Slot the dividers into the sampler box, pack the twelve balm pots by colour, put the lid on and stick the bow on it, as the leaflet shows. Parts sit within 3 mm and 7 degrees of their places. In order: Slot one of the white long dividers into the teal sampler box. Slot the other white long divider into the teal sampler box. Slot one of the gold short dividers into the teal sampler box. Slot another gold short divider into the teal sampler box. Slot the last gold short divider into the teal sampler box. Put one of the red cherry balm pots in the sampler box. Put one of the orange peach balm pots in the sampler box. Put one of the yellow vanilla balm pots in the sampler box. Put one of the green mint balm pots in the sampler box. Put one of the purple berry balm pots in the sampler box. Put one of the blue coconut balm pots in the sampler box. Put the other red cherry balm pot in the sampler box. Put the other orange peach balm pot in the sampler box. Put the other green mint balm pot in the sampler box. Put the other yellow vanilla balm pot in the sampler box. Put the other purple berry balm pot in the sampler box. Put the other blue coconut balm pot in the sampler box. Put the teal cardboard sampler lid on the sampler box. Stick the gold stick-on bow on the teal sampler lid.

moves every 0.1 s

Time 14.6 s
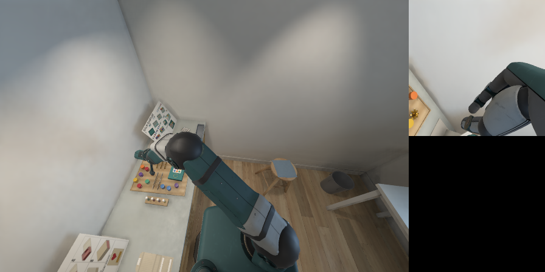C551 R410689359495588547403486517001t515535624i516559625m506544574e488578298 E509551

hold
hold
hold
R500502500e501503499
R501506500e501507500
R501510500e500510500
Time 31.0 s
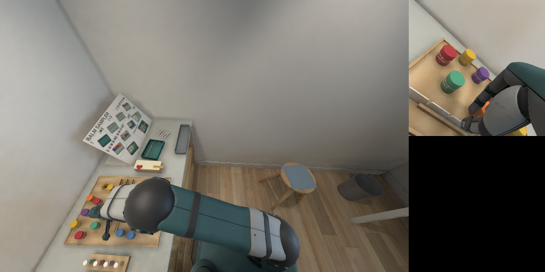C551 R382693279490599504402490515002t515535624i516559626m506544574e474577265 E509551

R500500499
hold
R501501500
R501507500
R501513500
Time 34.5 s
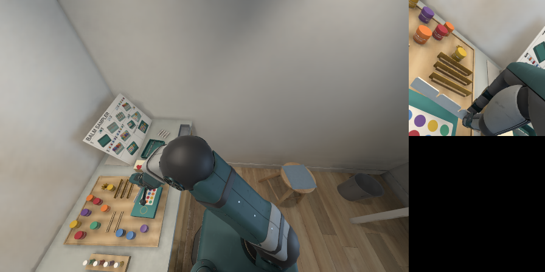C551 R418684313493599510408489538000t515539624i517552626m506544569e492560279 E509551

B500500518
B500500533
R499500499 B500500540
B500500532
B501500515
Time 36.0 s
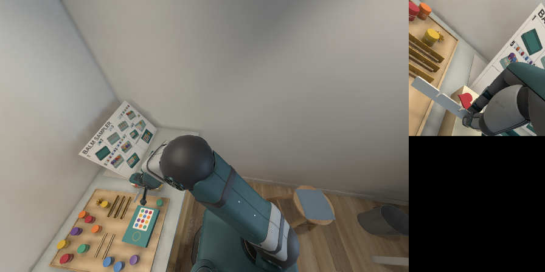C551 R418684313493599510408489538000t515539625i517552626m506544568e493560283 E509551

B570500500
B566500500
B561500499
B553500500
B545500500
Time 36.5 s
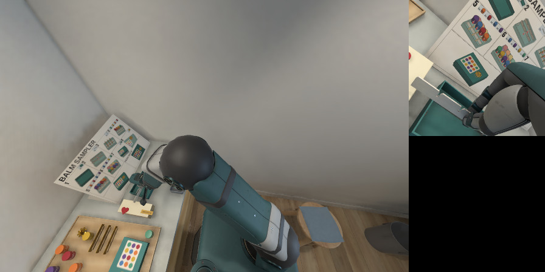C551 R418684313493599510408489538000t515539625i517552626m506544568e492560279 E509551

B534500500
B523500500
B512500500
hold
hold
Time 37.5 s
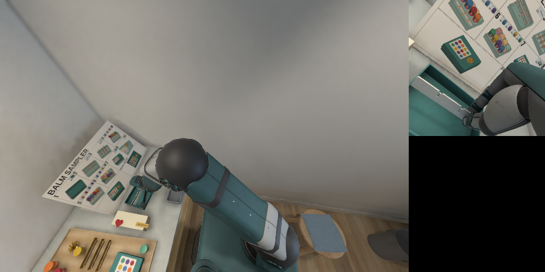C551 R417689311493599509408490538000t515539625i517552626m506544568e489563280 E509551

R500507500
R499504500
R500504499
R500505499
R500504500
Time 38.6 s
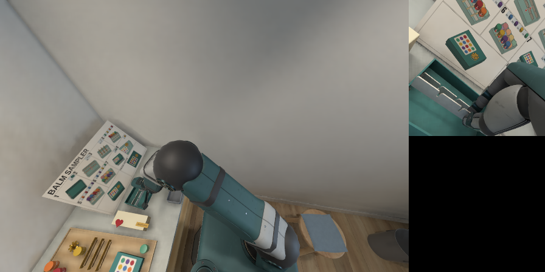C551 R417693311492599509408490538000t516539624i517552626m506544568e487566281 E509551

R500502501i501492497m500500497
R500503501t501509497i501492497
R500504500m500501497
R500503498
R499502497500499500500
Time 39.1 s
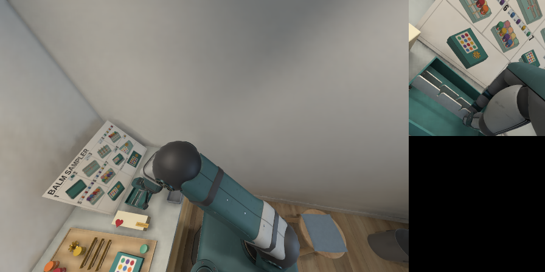C551 R417694311492599509408490538000t515540624i517552626m507545564e486567281 E509551

R499503497
R500506499
R501508500
R501507501
hold
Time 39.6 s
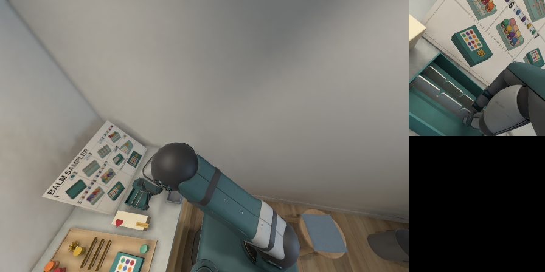C551 R417697311493599509408490537000t515540624i517552626m507545563e485569282 E509551

hold
R500500500
hold
R500501500
R500504500
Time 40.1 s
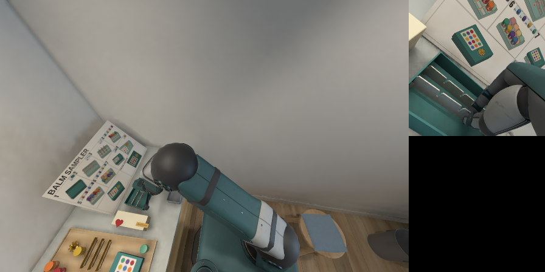C551 R417698311493599509408490537000t515540624i517552626m507545563e485569282 E509551

R500507501
R500509501
R500508501t501507498i501494498
R501505500t500502499i500498499
Rt500499500i500501500
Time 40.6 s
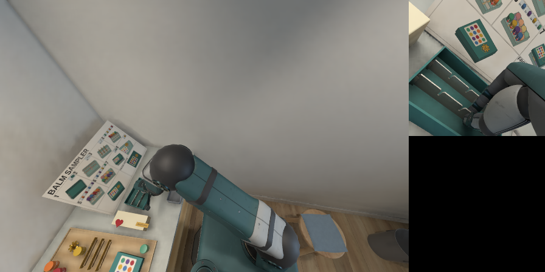C551 R417701311493599509408490537000t515539624i516552626m507545563e483572283 E509551

Rt500497500i500503500
Rt500495500i499505500
Rt500492500i499509499m500500502
R500500500t500495500i499507500m500499507
Rt500498500m500500505
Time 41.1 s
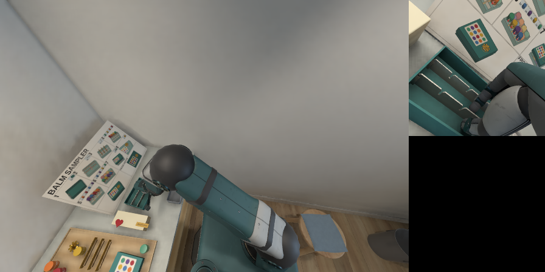C551 R417701311493599509408490537005t515532624i516561625m507544568e483572283 E509551

Rm500500503
Rm500500502
Rm500500502
Ri500499500
Rm500500502
R500498500m500500502
R500489500
R501480498i500499500m500500503
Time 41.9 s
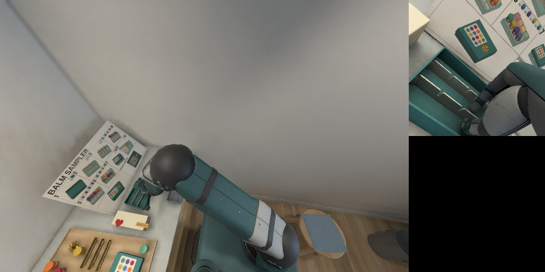C551 R417700311493599509408490537005t515533624i516561626m507544572e484571283 E509551

R503478487500498500500t500504499i500495499m500499501
R505482474500496500500t500502500i500499500m500499502
R507490462500494500500t500503499i500497499m499500500
R508497457499493500500t500498500i500501500
R507507464499494500500t500500501
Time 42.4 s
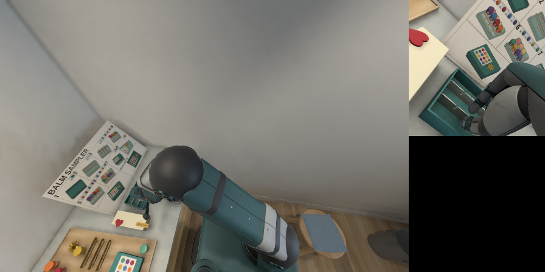C551 R420692298492599508405490530000t515535623i516557625m506544574e487563275 E509551

R504515475500496500500
R502519487500498500500
R501517495
R506510500
R511504503500502500500
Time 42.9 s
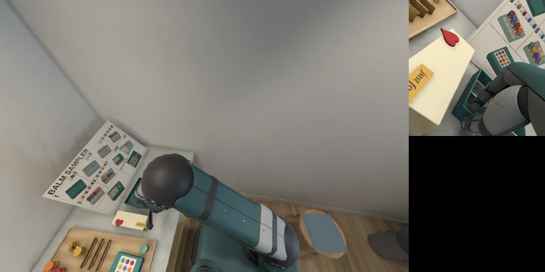C551 R422700291491599508404490527001t515535625i516558625m506544574e483567274 E509551

R515501505
R516500505500502500500
R516500506500502500500
R516500506500503500500
R515500506500503500500
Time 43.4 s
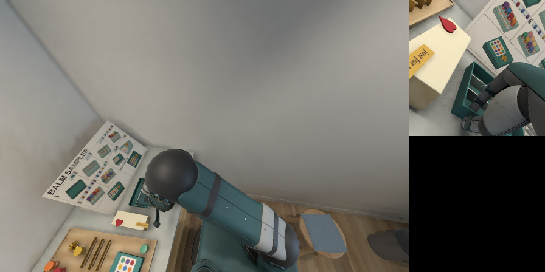C551 R429700294491599508405489530001t515535625i516558625m506544574e485566276 E509551

R514499505
R509495504500502500500
R505490502
R501483501
R500480500
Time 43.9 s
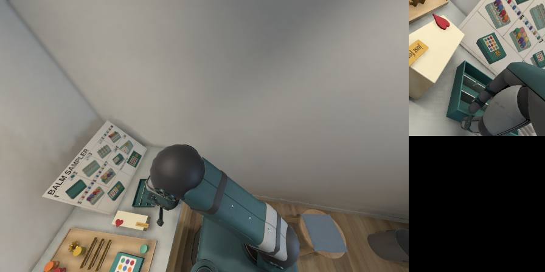C551 R433697295491599508406489533001t515535625i516558625m506544574e489562276 E509551

R501486500
hold
R500499500
hold
R500497500
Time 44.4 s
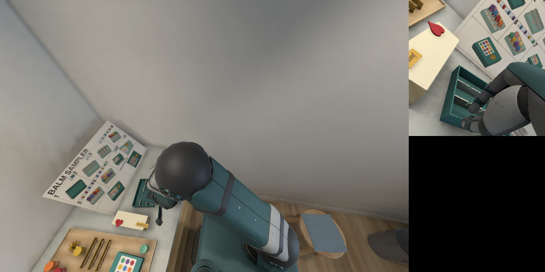C551 R433692295491599508406489533001t515535625i516558625m506544574e491559275 E509551

R500486500
R499474500
R500469500
R501472500
R500483500
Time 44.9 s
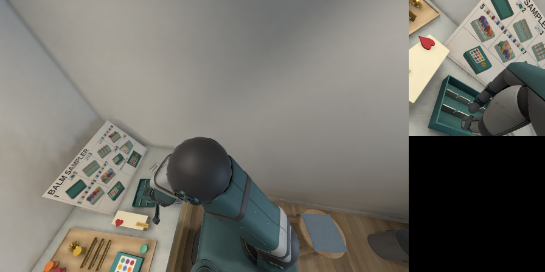C551 R433681295491599508406489533001t515535625i516558625m506544574e499551272 E509551

hold
hold
hold
hold
B495500500
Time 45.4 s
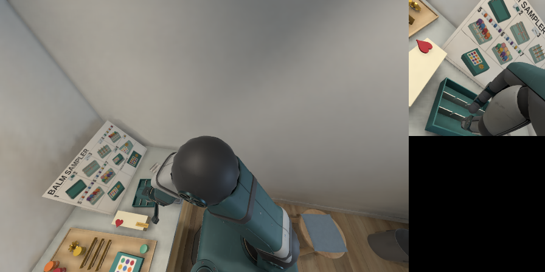C551 R433680295491599508406489533001t515535625i516558625m506544574e500550271 E509551

B485500500
B473500500
B462500500
B453500501
B445500501
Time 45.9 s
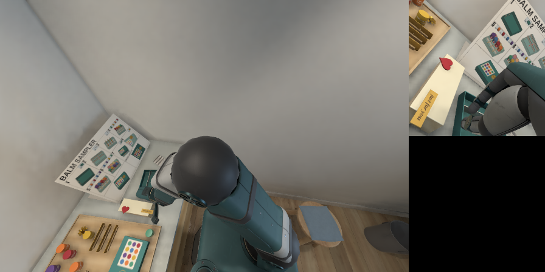C551 R433680295491599508406489533001t515535625i516558625m506544574e501550274 E509551

B438500501
B433500500
B429500500
B428500500
B429500500
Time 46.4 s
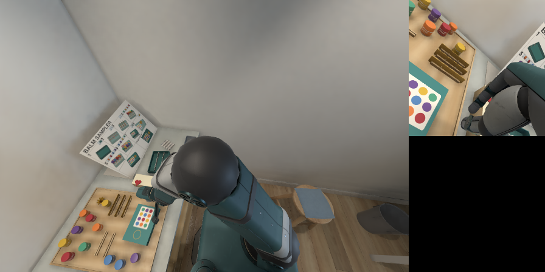C551 R433680295491599508406489533001t515535625i516558625m506544574e501550275 E509551

B432500501
B437500501
B443500500
B451500500
B460500500
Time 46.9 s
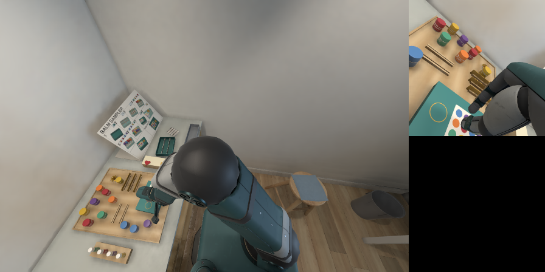C551 R433680296491599508406489533001t515535625i516558625m506544574e501550274 E509551

B470500500
B481500500
B492500502
B499500510
B501500524
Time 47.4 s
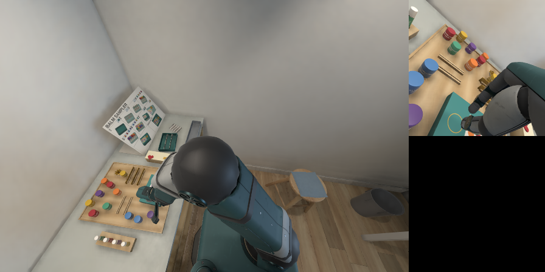C551 R433680295491599508406489533001t515535625i516558625m506544574e500550271 E509551

R500500499 B500500541
B499500556
R500500498 B498500566
R500500499500499500500 B499500573
B499500575
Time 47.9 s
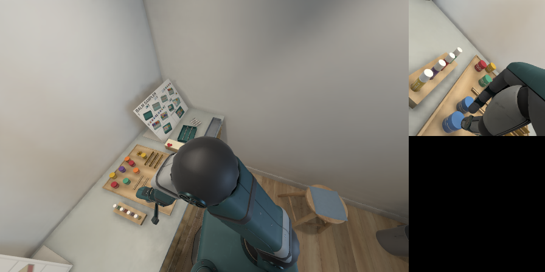C551 R433680295491599508406489532001t515535625i516558625m506544574e501550272 E509551

B499500573
R500500500500500500500 B498500566
R500499500 B499500555
B499500541
R501500501 B500500525
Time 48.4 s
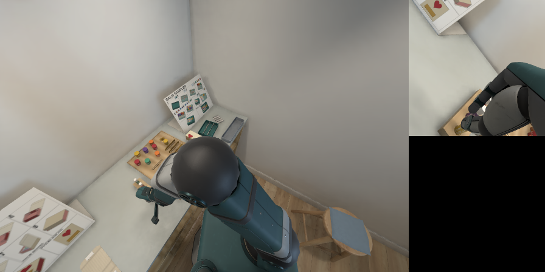C551 R433680295492599508406489532001t515535625i516558625m506544574e501550272 E509551

R501500501
R501500501
hold
hold
hold
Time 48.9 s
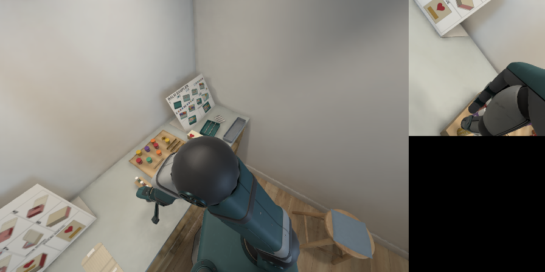C551 R433680295492599508406489532001t515535625i516558625m506544574e500550271 E509551

R504499515501502500500
R508498530502505500500
R511498543503507500500
R513499549504507499500
R515498553504508499500
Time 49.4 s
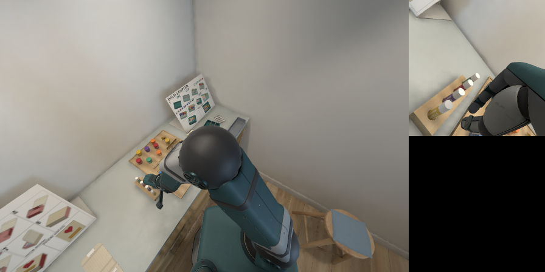C551 R438679313493599513409489541001t515535625i516558625m506544574e502551277 E509551

R515497554504508499500
R514497554504507499500
R514497553504507498500
R515498553504507498500
R515498554504506498500
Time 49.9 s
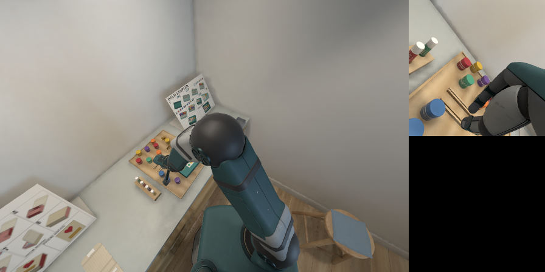C551 R445678340498598520415488551001t515535625i516558625m506544574e506553287 E509551

R515498554504506498500
R515498554504506498500
R515497554504505498500
R514498554504505498500
R514500554504505498500
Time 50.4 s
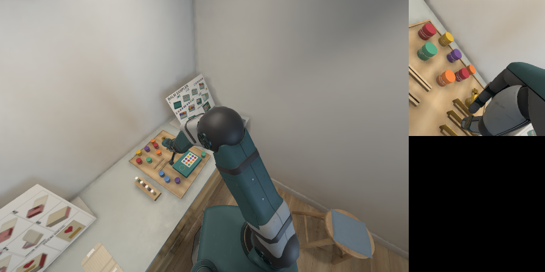C551 R452677367504597525420488558001t515535625i516558625m506544574e509558297 E509551

R514505550504504498500
R511521537503503498500
R507536522
R504540510
R502532503
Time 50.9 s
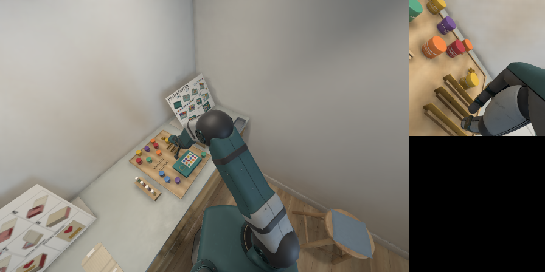C551 R456690381507596528422488561001t515535625i516558625m506544574e507569309 E509551

R501517500
hold
hold
hold
R500507500
R500514501
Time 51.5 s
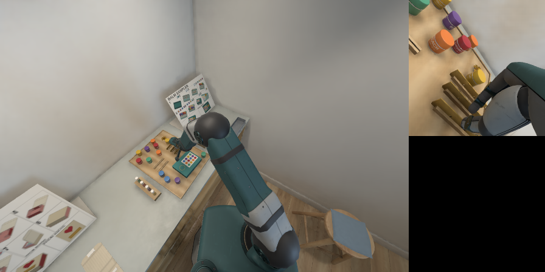C551 R456695381507596528422488561001t515535625i516558625m506544574e506573311 E509551

R501516501
R501513501t500506500i500497501
R501508500
Rt500506499i500495500
R500501500t500503499i501495499
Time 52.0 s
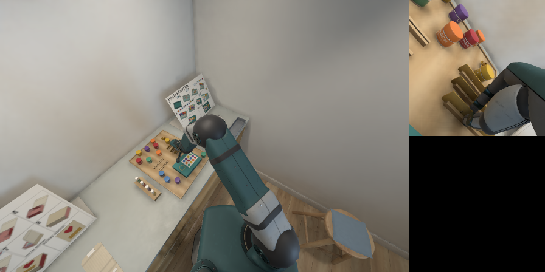C551 R456699381507596528422488561000t515540625i516555626m506544574e504577313 E509551

Rt501506498i501494498m501500499
Rm501500497
hold
R500499500i501497499m500500497
R500490500m500500497
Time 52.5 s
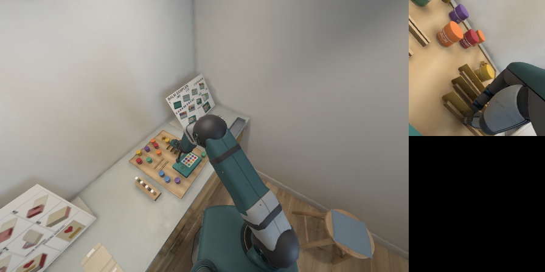C551 R456699381507596528422488561000t515541624i516554625m507544571e504577313 E509551

R500478500
R500464500
R501457500500501501500
R504457498498505504500
R508463496496509507500
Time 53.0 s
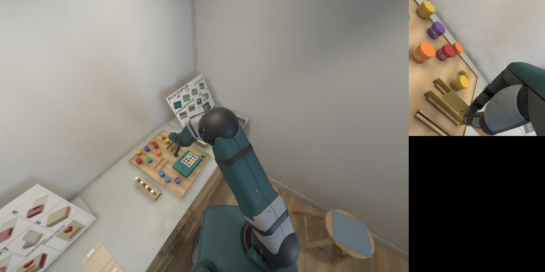C551 R457681380504596527425485564000t515541624i517554626m507544569e509565307 E509551

R511477494494512509500
R513490494493513510500
R514498494493514511500
R514500494494514512500
R514500493494514512500
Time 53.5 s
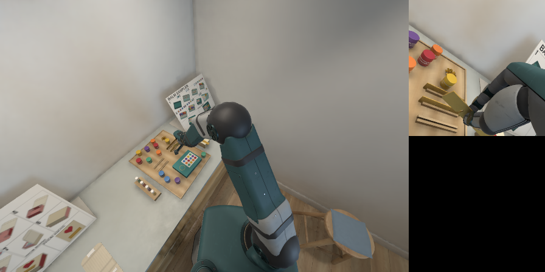C551 R463676376490598517446481582000t515541624i517554626m507544569e514559303 E509551

R514500493494514512500
R514500493493514512500
R514500493493514512500
R514500494494514512500
R514501493494514512500
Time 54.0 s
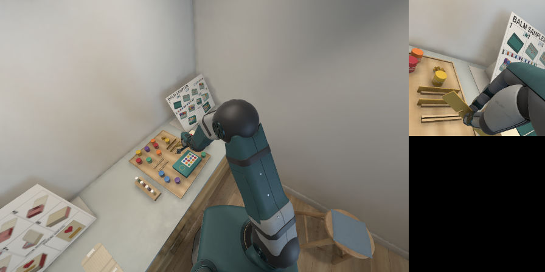C551 R469676372473596511472482594000t515541624i517554626m507544569e517557302 E509551

R514501493494514512500
R514501493494514512500
R514501493494514512500
R514501493494513512500
R514501492495513512500
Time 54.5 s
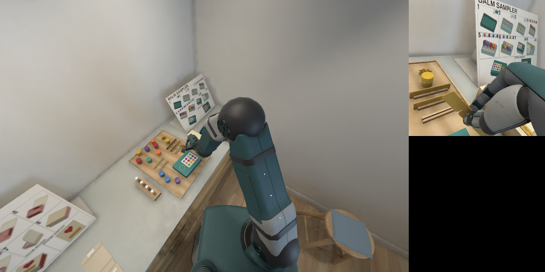C551 R475677369455589510499489599000t515541624i517554626m507544569e520555302 E509551

R514501492495514513500
R514501492494514513500
R513503492494513512500
R510511494496509509500
R506518497498505505500
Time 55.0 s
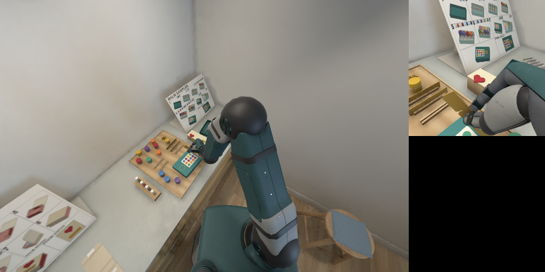C551 R480679365440579514521499598000t515541624i517554626m507544569e521556303 E509551

R502515499
R501506500
hold
hold
R498505500501500501500
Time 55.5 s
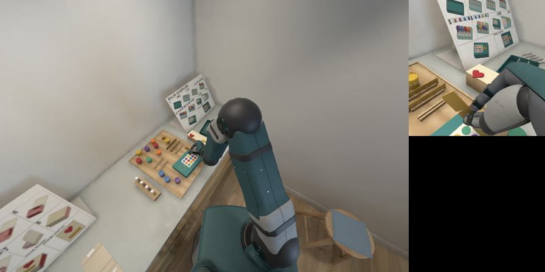C551 R480682365440579514522499598000t515541624i517554626m507544569e520558306 E509551

R495510499501501503500
R491512499501502506500
R489511501501504509500
R489512501501505511500
R490513502501505511500
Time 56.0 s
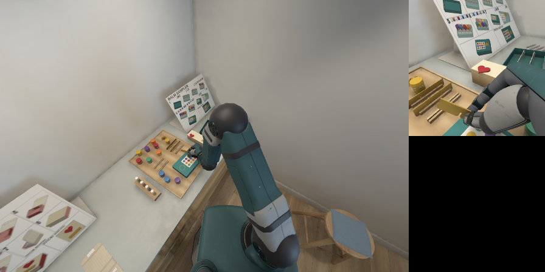C551 R475688365430569519527501596000t515541624i517554626m507544569e516566311 E509551

R491515501501504511500t502504499i500496499
R493515501501504511500
R495515501501504510500
R497513501501503508500
R498508501
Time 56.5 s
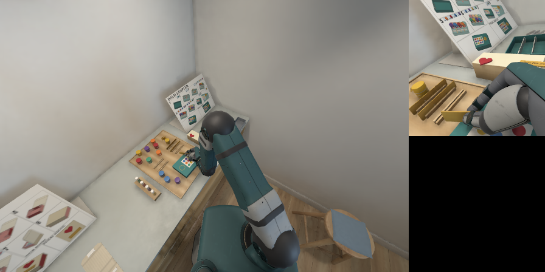C551 R472694366422557524532504595000t516541624i516554626m507544568e511577317 E509551

R500503500500501502500
R500494500
R500483500
R501475502
R504475506500501500500
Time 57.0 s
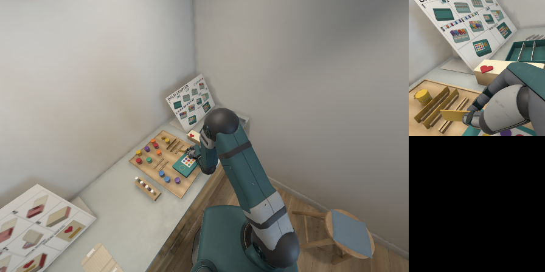C551 R472687367421556525533504594000t516541624i516554626m507544568e512573315 E509551

R513484522500504498500
R522493538499506497500
R528499546499508497500
R530499548499508497500
R531499548500508497500
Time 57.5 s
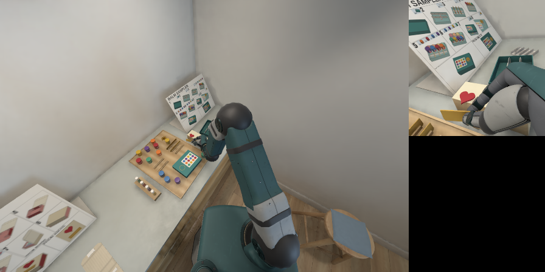C551 R484684387427560533544504590000t516541624i516554626m507544568e521570317 E509551

R532499548500507496500t500504499
R533500548499507496500
R533499548499507497500
R533499548499506497500
R533499548499506496500
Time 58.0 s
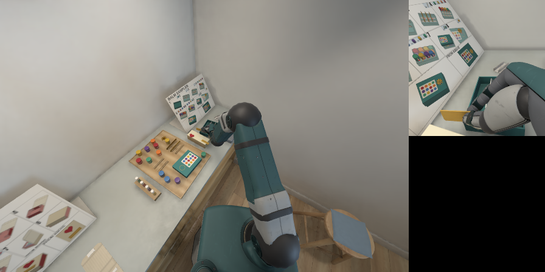C551 R500684411435565540554503584000t516541624i516554626m507544568e529574323 E509551

R532500548499505496500
R532500548499505497500
R532501548499505497500
R531503545499504497500
R522513531
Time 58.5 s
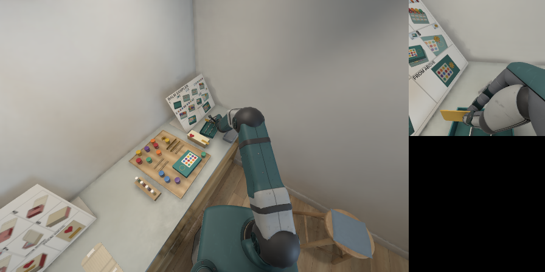C551 R515685435442569543560501580000t516541624i516554626m507544568e537584329 E509551

R511522515500501499500
R505520504
R503510500
R502505499
R500504500
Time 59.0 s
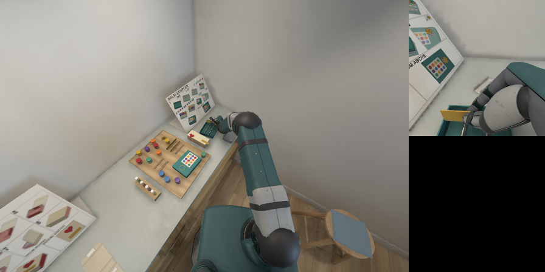C551 R516692437442569543561501579000t516541624i516554626m507544568e538591332 E509551

R500504501
R500504500
hold
R500501500t499503499i501495498
hold
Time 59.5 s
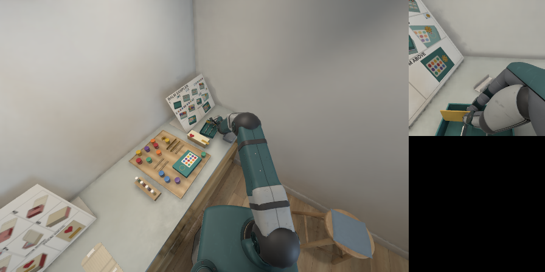C551 R516693437442569543561501579000t515541624i516554626m507544568e538593333 E509551

hold
R499501500501499500500
R497503501502499499500
R497506501502499499500
R499507500
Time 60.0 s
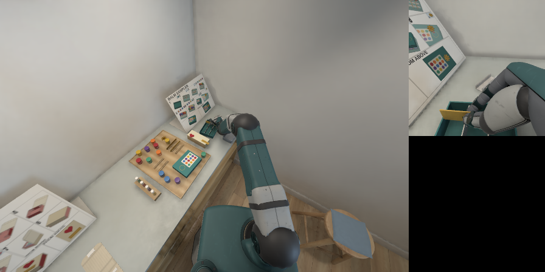C551 R516695437442569544560499580000t515541624i517554625m507544568e537594333 E509551

R500507500
R500508500
R500509500
R501509499
R501510499
